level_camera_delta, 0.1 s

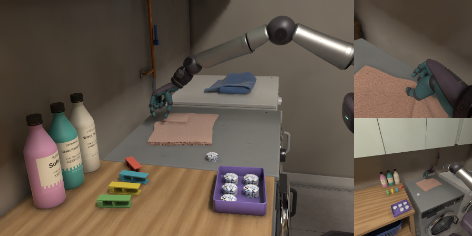R -90 444 1304, -13 97 -21, -97 -8 22, 20, tips 15 23 124, 15 72 125, 6 43 74, -10 40 65, -21 39 60. Camera 474, -2 33 94, 100 5 0

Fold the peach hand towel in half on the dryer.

R518487498514492502499t500500500i500500500m500500500r500500500l500500501
